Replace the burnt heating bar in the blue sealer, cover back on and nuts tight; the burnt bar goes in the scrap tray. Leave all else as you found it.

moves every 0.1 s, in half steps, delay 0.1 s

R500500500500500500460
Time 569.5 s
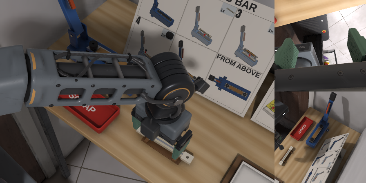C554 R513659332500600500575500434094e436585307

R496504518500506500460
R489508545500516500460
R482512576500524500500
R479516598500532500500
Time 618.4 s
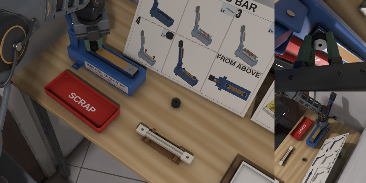C554 R470684421500600500598500518023e439601348

R500500500500462500500
R500500500500416500500
R500500500500394500500
R500500498500390500500
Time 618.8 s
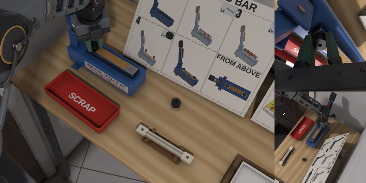C554 R470684421500600500586500550023e439601348

R500500498500390500500
R500500498500390500500
R500500498500390498500
R500500498500396498514
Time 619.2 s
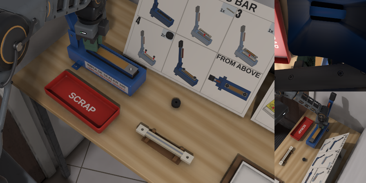C554 R470684421499600500524500597023e439601348

R500500498500432498508
R500500498498478500500
R500500498500538500500
R500500500500584500500
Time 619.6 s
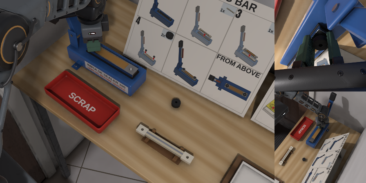C554 R470684420500600499488501599030e439602348

R500498500500606500500
R500500500500610500500
R500500500500610500500
R500500500500610500500
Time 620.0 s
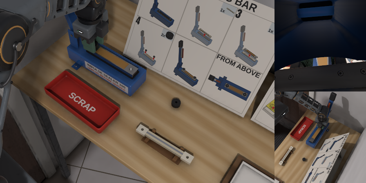C554 R470684420500600500560500580031e439601348

R500500500500610500500
R500500500500604500488
R500500500500568502500
R500500500500520502500
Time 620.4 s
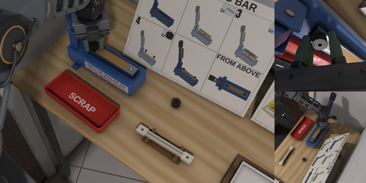C554 R470684420500600500598500518030e439601348

R500500500500462500500
R500500500500416498500
R500500500500394498500
R500500500500390500500
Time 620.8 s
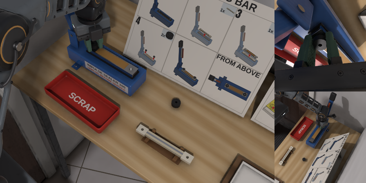C554 R470684420500600500586500550023e439602348

R500500500500390500500
R500500500500390500500
R500500500500390500500
R499498498500396500500
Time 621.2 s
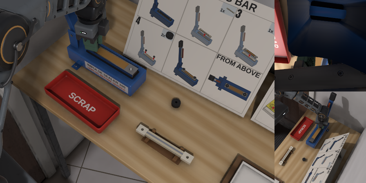C554 R470684421500600500524500597022e439602348

R499500498500434500500
R499500498500474500500
hold
hold
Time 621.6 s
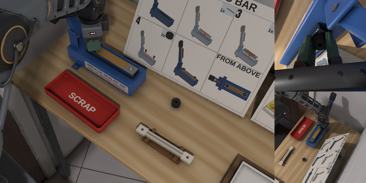C554 R470684421500600500484500599022e439602348

R500500500500500500500
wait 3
R499500498500500500515
R499500498500506500508
R499500498500542500500
R499500498500584500500
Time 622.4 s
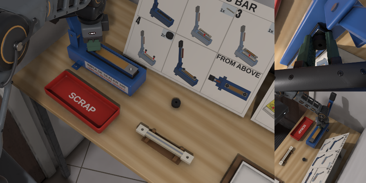C554 R470684421500600500488500599026e439602348

R500500500500606500500
R500500500500610500500
R500500500500610500500
R500500500500610500500
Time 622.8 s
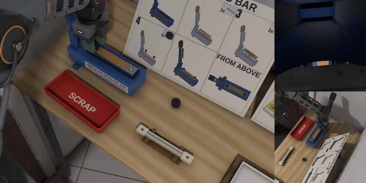C554 R469684420500600500559500580030e439601348

R500502500500610500500
R500502500500604500488
R500500500501568502500
R500500500502520500500
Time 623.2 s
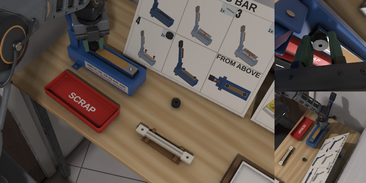C554 R469684420500600500598500518030e439601348

R502500500500462500500
R500500500498416500500
R500498500500394500500
R500498500500390500500
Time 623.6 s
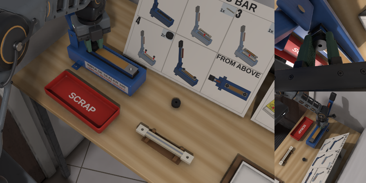C554 R470684421500600500586500551023e439602348

R500498500500390500500
R500498500500390498500
R500498498500390498500
R499498498500398498514
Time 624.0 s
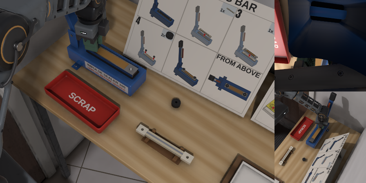C554 R470684421500600500523500597023e439602348

R499498498500432500508
R499498498500478500500
R499498498500538500500
R500500500500584500500
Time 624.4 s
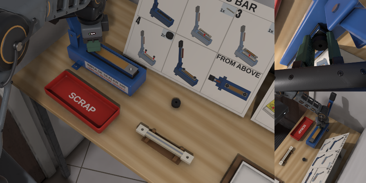C554 R470684420500600500488500599030e439601348

R500502500500606502500
R500500500500610502500
R500498498500610500500
R500500500500612500500
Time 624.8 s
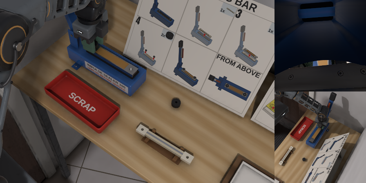C554 R469684420500600500559500581031e439601348

R500502500500610500500
R500500500500602500488
R500500500500568500500
R500500500500522500500
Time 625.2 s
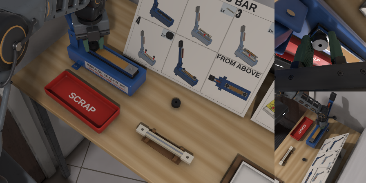C554 R470684420500600500598500518031e439601348

R500500500500462500500
R500500500500416500500
R500500500500394500500
R500500500500390500500
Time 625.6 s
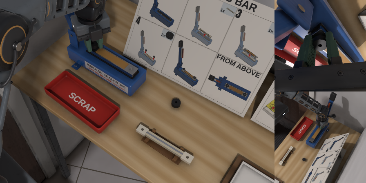C554 R470684420500600500586500550022e439601348

R500500500500390500500
R500500500500390500500
R498500500500390500500
R499500498500396498500
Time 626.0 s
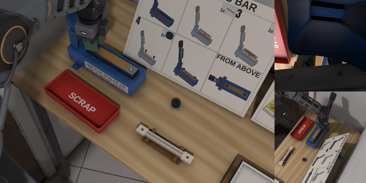C554 R470684421499600500524500597022e439602348

R499500498500434498500
hold
R499500498498496500500
hold
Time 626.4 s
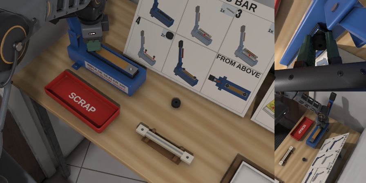C554 R470684421500600500485500599022e439601348

hold
R499500498500498500515
R499500498500504500508
R499500498500544502500
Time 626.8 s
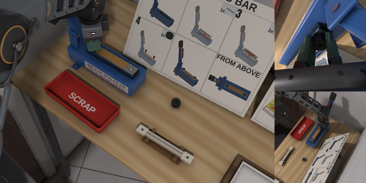C554 R470684421500600500483500599022e439601348

R499500498500586502500
R499500498500606502500
R500500500500610500500
R500500500500612500500
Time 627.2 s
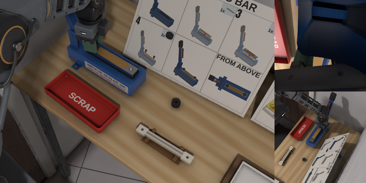C554 R469684420500600500542500591030e439601348

R500500500500610500500
R500500500500610502500
R500500500500604502488
R500500500500568500500
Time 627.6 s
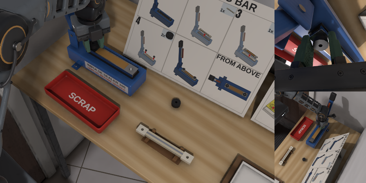C554 R469684420500600500594500533026e439601348

R500500500500520500500
R500500500500462500500
R500500500500416500500
R500500500500394500500
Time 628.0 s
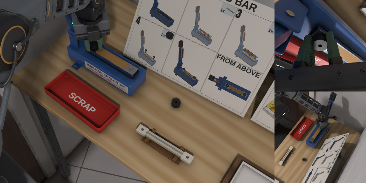C554 R470684421500600500595500533024e439601348

R500500500500390500500
R500500500500390498500
R500500500500390498500
R500500498500390498500
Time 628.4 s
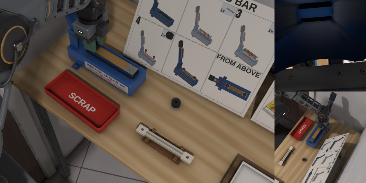C554 R470684421500600500542500591024e439602348

R500500498500396500514
R499500498500432500507
R499500498500480500500
R499500498500538500500
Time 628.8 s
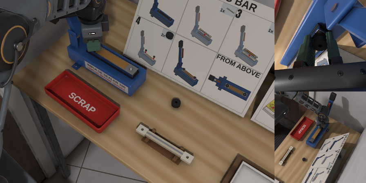C554 R470684421500600500484500599024e439602348

R500500500500584500500
R502498500500606500500
R500500500500610500500
R500500500500610500500
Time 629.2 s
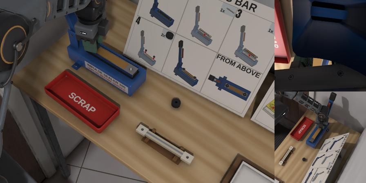C554 R470684420500600500542500591031e439602348

R500500500500610500500
R500500500500610500500
R500500500500604500488
R500500500500568500500
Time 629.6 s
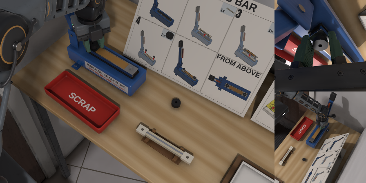C554 R470684420500600500594500533031e439601348

R500500500500520500500
R500498500500462500500
R500498500500416500500
R500498500500394500500
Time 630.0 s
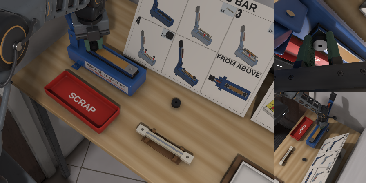C554 R470684420500600500595500533024e439601348

R500498500500390500494
R500498500500390500500
R500498500500390500500
R500498500500390500500
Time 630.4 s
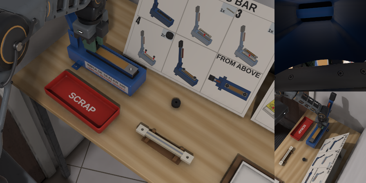C554 R470684421500600500542500591024e439602348

R499498498500398500500
R499498498500434500500
R499498498500474500500
hold
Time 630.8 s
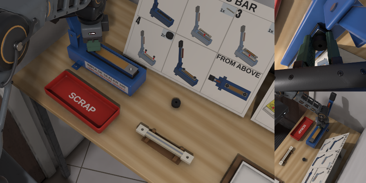C554 R470684421500600500485500599024e439602348

hold
R500500500500500500500
hold
hold
hold
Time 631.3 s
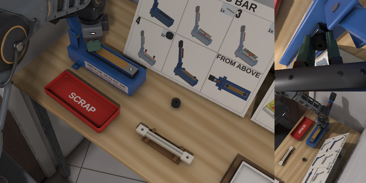C554 R470684421500600500484500599024e439602349

R499500498500500500514
R499498498500506500507
R499498498500542500500
R499500498500584500500
R500500500500606500500
R500502500500610500500
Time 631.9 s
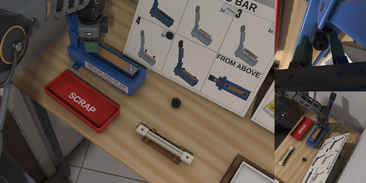C554 R469684420500600500514500599032e439601348

R500500500500610500500
R500500500500610502500
R500500500500610502500
R500500500500602500488
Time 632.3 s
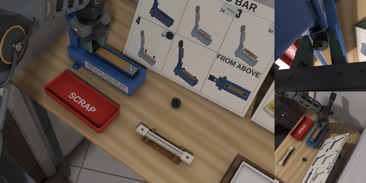C554 R469684420500600500581500559031e439601348

R500500500500568500500
R500500500500522500500
R502500500500462500500
R500498500500416500500
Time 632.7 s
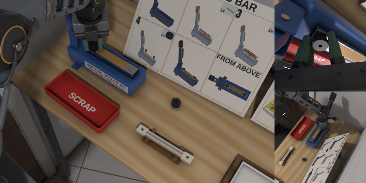C554 R470684420500600500599500514025e439602348

R500498500500394500500
R500498500500390500494
R500498500500390498500
R500498500500390498500
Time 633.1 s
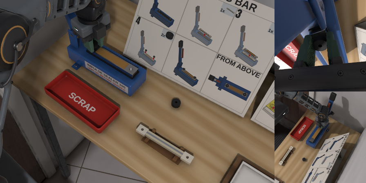C554 R470684421500600500568500574024e439602348

R500498500500390500500
R500498498500396500515
R499498498500432500507
R499498498500478500500
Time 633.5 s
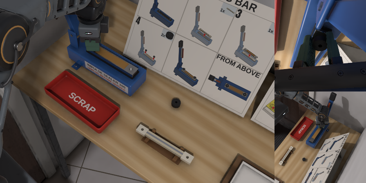C554 R470684421500600500496500600024e439602348

R499498498500538500500
R499498498500584500500
R500500500500606500500
R502502500500610500500
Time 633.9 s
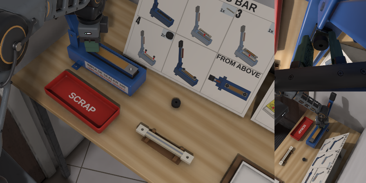C554 R469684420500600500513500599031e439601348

R500502500500610500500
R500500500500610500500
R500500500500610500500
R500500500501604502488
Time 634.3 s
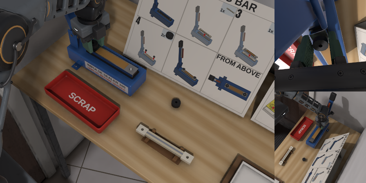C554 R469684420500600500581500559031e439601348

R500500500501568502500
R500500500500522500500
R500500500498462500500
R500500500500416500500
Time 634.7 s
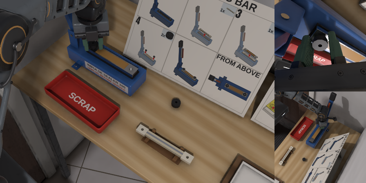C554 R470684420500600500599500514026e439601348

R500500500500394500500
R500500500500390498500
R500500500500390498495
R500500500500388500500
